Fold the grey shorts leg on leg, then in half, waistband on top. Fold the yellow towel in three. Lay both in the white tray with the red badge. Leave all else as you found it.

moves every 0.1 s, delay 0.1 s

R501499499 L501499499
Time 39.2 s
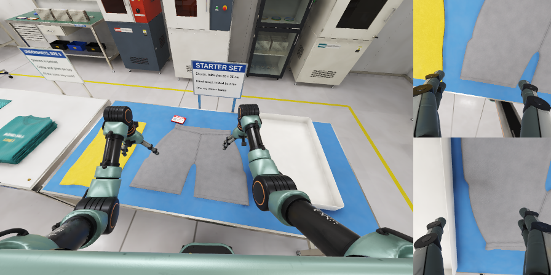C552 R541667365500600500400500502126t500425646i512574647m488574647e546612285 L422655348500600500600500498126t500575645i512426647m488426647e421621272 E501551

B503499504
B510498514
B519496528
B529495541
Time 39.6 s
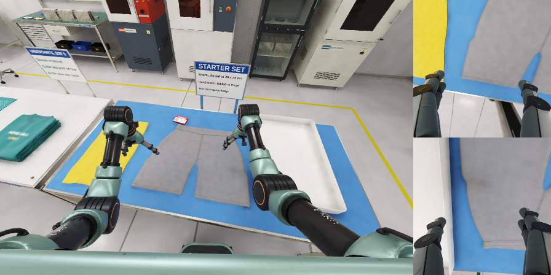C552 R541667366500600500400500502126t500425646i512574647m488574647e546612287 L422655350500600500600500498126t500575645i512426647m488426647e422621275 E501551

B537493553
B544492563
B549492569
B550492571
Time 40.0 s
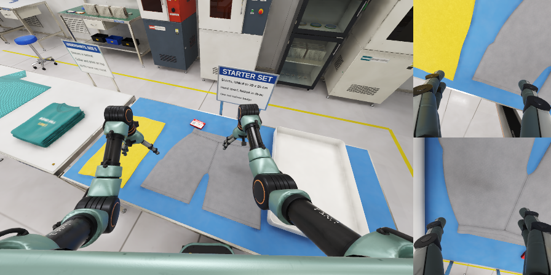C552 R541667365500600500400500503126t500425646i512574647m488574647e546611285 L422656349500600500600500498126t500575645i512426647m488426647e421621273 E501551

B551492574
B550493572
R499498497 B547493568
B541493560
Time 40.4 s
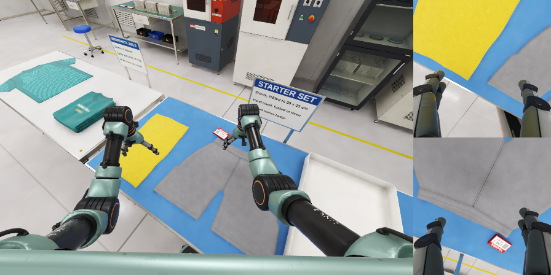C552 R541667365500600500400500502126t500425646i512574647m488574647e546612285 L422656348500600500600500498126t500575645i512426647m488426647e421621272 E501551

B534494549
L500497496 B526495538
B515497523
B506499510
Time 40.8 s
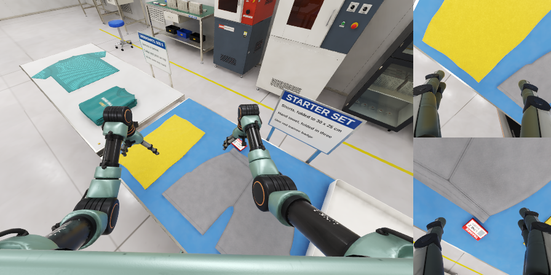C552 R541667364500600499400500503126t500425646i512574647m488574647e546612283 L422656347500600499600500498126t500575645i512426647m488426647e421621270 E501551

hold
hold
hold
hold
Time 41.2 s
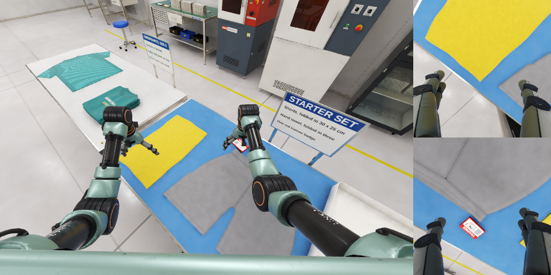C552 R541667365500600500400500502126t500425646i512574647m488574647e546612286 L422655349500600500600500498126t500575645i512426647m488426647e421622273 E501551

hold
hold
hold
hold
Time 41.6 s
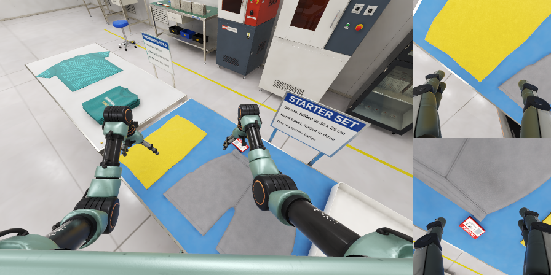C552 R541667365500600500400500503126t500425646i512574647m488574647e546612285 L422655348500600500600500498126t500575645i512426647m488426647e421621272 E501551

hold
hold
R501504499e501502502 L501503500e501503502
R501510499e501510502 L501510500e501511502
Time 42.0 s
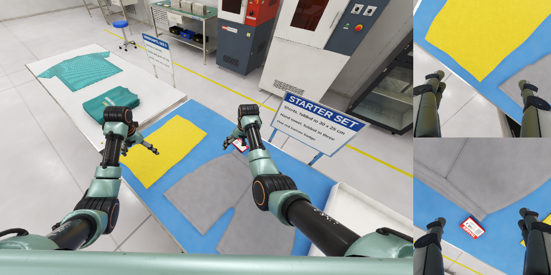C552 R541667365500600500400500502126t500425646i512574647m488574647e546612285 L422656349500600500600500498126t500575645i512426647m488426647e422621273 E501551

R501518499e501517502 L501518499e501518502
R500523499e501520502 L500523498e501521501
R500526499e501520502 L500526498e501522500
R500522499e501519502 L500522499e501520501
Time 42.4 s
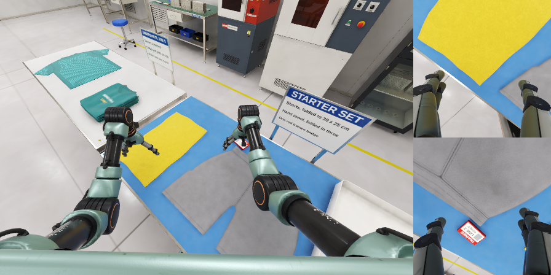C552 R541668365500600500400500502126t500425646i512574647m488574647e547611285 L422657348500600500600500498126t500575645i512426647m488426647e422620272 E501551

R501520499e501519502 L501521499e501520502
R501518499e500519502 L501518499e501520502
R501519499e500519502 L501519499e501520502
R500519499e500519502 L500519499e500520502
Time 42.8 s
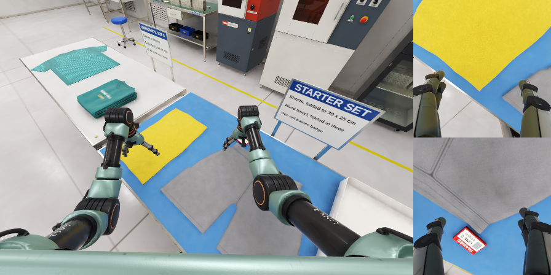C552 R541669365500600500400500503126t500425646i512574647m488574647e547611285 L422657349500600500600500498126t500575645i512426647m488426647e422621272 E501551

R500518498e500519502 L500518499e500520502
R500514499e500519502 L500513499e500519503
R500507499e500512502 L501506499e500512503
L501501499
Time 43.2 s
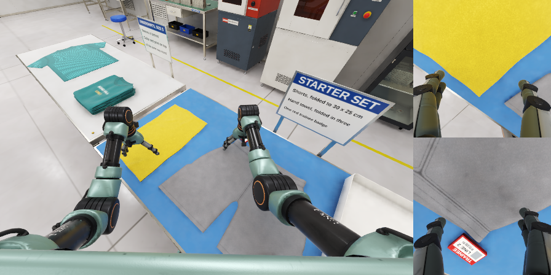C552 R541667365500600500400500503126t500425646i512574647m488574647e546612285 L422655348500600500600500498126t500575645i512426647m488426647e422621273 E501551

hold
hold
R501500498
Rt500501500i500499500m500499500 Lt500498500i500502500m500502500
R501499499500502500500t500503501i500498501m500498501 L500500499500501500500t500496501i500503501m500503501
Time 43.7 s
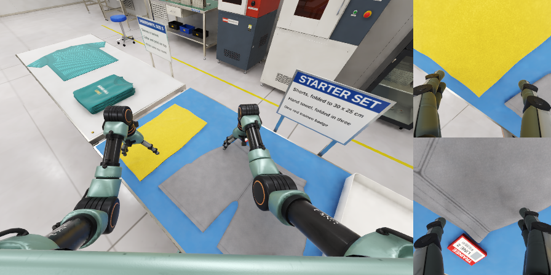C552 R541667365500600500400500502126t500425646i512573647m488573647e546612285 L422655349500600500600500498126t500575646i512426647m488426647e422621273 E501551

R501499500500505500500t500501500i500499500m500499500 L499500499500502500500t500499500i500501500m500501500
R501498500500508500500t500504500i500496500m500496500 L498501498500503500500t500498501i500501501m500501501
R501498500500509500500 L498502498500504500500t500491503i500507502m500507502
R501498501500510500500t500504499i500496499m500496499 L498502498500505500500t500496500i500504500m500504500
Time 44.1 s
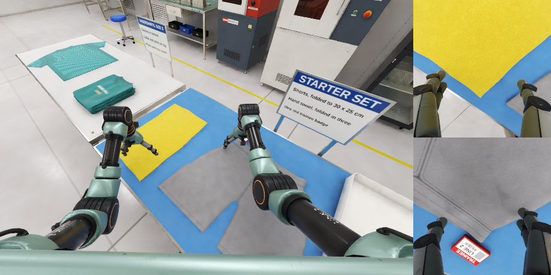C552 R541667365500600500401500513123t500429646i512569647m488569647e547611286 L421656348500600500600500493125t500571647i512429648m488429648e421621272 E501551

R501498501500511500500t500503499i500496499m500496499 L498502499500505500500i500504499m500504499
R501498501501512500500t500503500i500496500m500496500 L498502499500505500500t500501497
R502498501501512500500t500503500i500495500m500495500 L498502498501506500500t500499499i500502499m500502499
R502498501500512500500t500503500i500495500m500495500 L497503498501506500500t500497499i500504499m500504499
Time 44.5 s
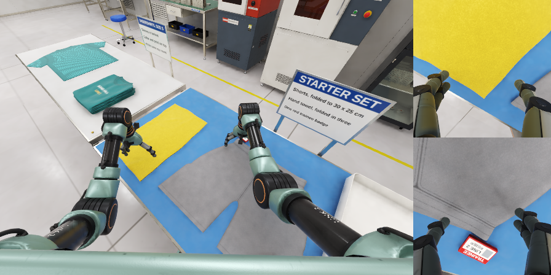C552 R541666366500600500404500528115t500433645i512565647m488565647e547611286 L420657348500600500599500486117t500568646i512434647m488434647e420621272 E501551

R502498502500512500500t500505500i500495500m500495500 L497503498500506500500t500496500i500504500m500504500
R502499502500512500500i500495500m500495500 L497503498500507500500t500496500i500505500m500505500
R502499502500512500500t500504500i500495500m500495500 L497503499500507500500t500495500i500505500m500505500
R502498503500511500500t500508500i500495500m500495500 L497503499500507500500t500492500i500505500m500505500
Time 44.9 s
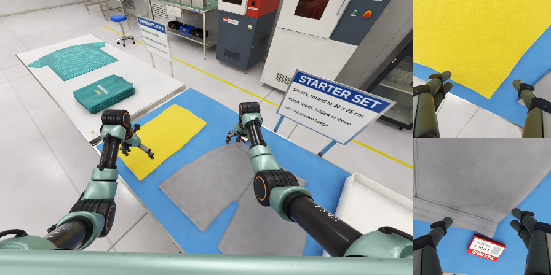C552 R542666367500600500412500547103t500438646i512558647m488558647e548609288 L418659348500600500597500475106t500562646i512440647m488440647e419622271 E501551

R502498503500510500500t500504500i500495500m500495500 L497503498500508500500t500496500i500505500m500505500
R503499502500509500500t500508500i500495500m500495500 L496504498500508500500t500493500i500505500m500505500
R503498502501509500500t500503500i500495500m500495500 L496504498500507500500t500498500i500505500m500505500
R503498503501507500500t500508500i500495500m500495500 L497504498500507500500t500493500i500505500m500505500
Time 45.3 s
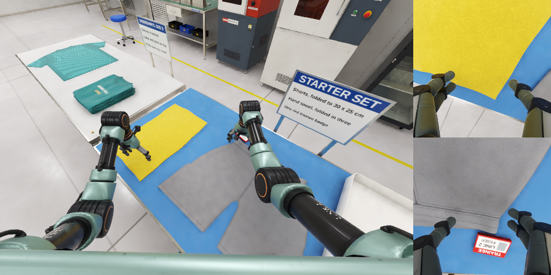C552 R543666369500600500419500559089t500446646i512552647m488552647e548608289 L416661348500600500593499464093t500555646i512446647m488446647e418622270 E501551

R502499503500506500500t500503500i500495500m500495500 L497504498500508500500t500498500i500505500m500505500
R502499503500504500500t500507500i500495500m500495500 L497503498501507500500t500493500i500505500m500505500
R503499503500503500500t500502500i500495500m500495500 L497503499501507500500t500497500i500505500m500505500
R503499502500502500500t500507500i500495500m500495500 L497502499500507501500t500493500i500505500m500505500
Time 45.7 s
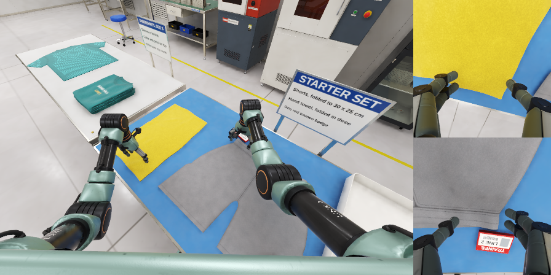C552 R544666371501600500424501565078t500452646i512547646m488547646e549606291 L415664347501600500589500454082t500550646i512451646m488451646e416622269 E501551

R502499502t500503500i500495500m500495500 L497502498500507501500t500498500i500505500m500505500
R502501502t500507500i500495500m500495500 L497503498500507500500t500493500i500505500m500505500
R503502503t500503500i500495500m500495500 L497503498500506500500t500497500i500505500m500505500
R502503503i500495500m500495500 L497503499500506500500t500493500i500505500m500505500
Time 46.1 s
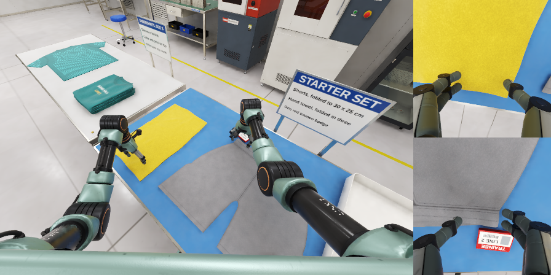C552 R545667373501600500424501565067t500457646i512541646m488541646e550604293 L413665347500600500584500445071t500544646i512457646m488457646e416622269 E501551

R502503502t500504500i500495500m500495500 L498502499500505500500t500497500i500505500m500505500
R503504502t500505500i500495500m500495500 L498502498500505500500t500496500i500505500m500505500
R503503502i500495500m500495500 L498501498501505500500t500495500i500505500m500505500
R502502501t500505500i500496500m500496500 L499501498501504500500i500505500m500505500
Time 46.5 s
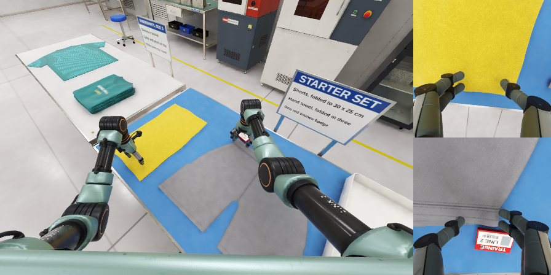C552 R546668374501600500424501565058t500461646i512536647m488536647e550603294 L412666347500600500579500439062t500541646i512462646m488462646e415622268 E501551

R502502501t500502500i500499500m500499500 L499501499500503500500t500495500i500505500m500505500
Rt500509498i500494499m500494499 Li500503500m500503500
R501500499t500501500i500499500m500499500 Lt500499500i500501500m500501500
Rt500501500 Lt500495499i500504500m500504500
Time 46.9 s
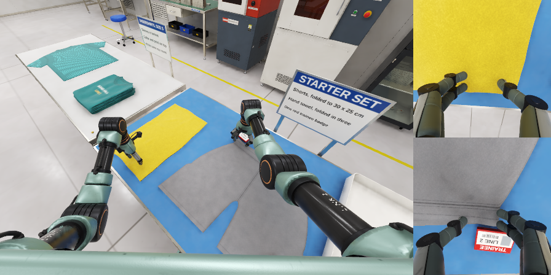C552 R546669375501600500424501565048t500467645i512532646m488532646e551601296 L412667347500600500577500436052t500535646i512466647m488466647e415622268 E501551

Lt500499500i500501500m500501500
hold
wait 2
R501498497 L501498498
hold
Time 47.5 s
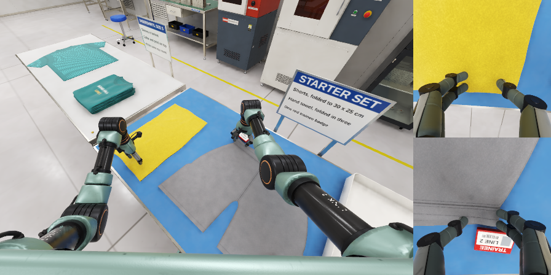C552 R546669374501600500424501565049t500466645i512533646m488533646e551601295 L412667347500600500577500436050t500534646i512467647m488467647e415622268 E501551

hold
hold
hold
R501501499501501501500
R501503499
